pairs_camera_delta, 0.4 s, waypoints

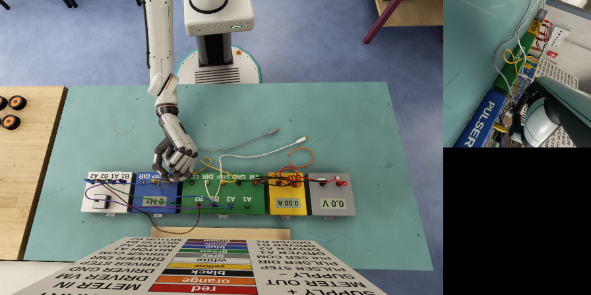R -171 99 692, -45 89 1, 88 44 -19, 0, tips 25 54 154, 27 78 157, 9 64 89, -14 61 79, -31 59 72. Base. Camera 774, -5 -32 -95

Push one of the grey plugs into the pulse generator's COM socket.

position x=+0 y=+6 z=+2 grip=+1 thumb thumb_x=+1 thumb_y=+5 thumb_z=-3 index index_x=+0 index_y=-3 index_z=-1 middle middle_x=+0 middle_y=+0 middle_z=+0 ring ring_x=+0 ring_y=+0 ring_z=-1 little little_x=+1 little_y=+0 little_z=+1
